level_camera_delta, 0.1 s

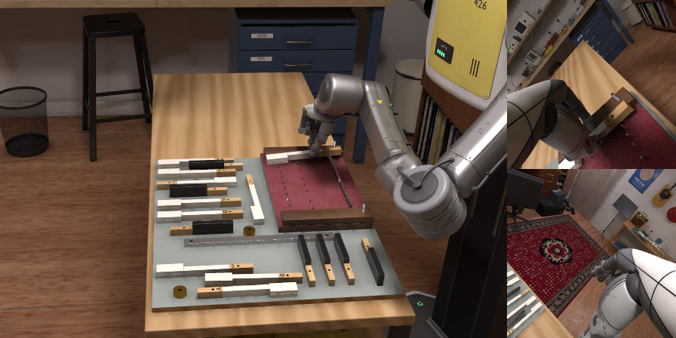R -97 307 1445, 0 100 0, -93 0 -37, 104, tips 9 -10 133, 25 112 135, 7 113 135, -11 113 131. L 164 750 1373, -19 98 3, 11 5 -99, 2, tips 17 -38 134, 17 -63 135, 7 -49 68, -11 -46 60. Camera 810, 2 51 86, 100 -3 0

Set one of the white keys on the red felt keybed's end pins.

R500500500500500500500 L500501500500500500501t500501500i500500500m500500500r500500500
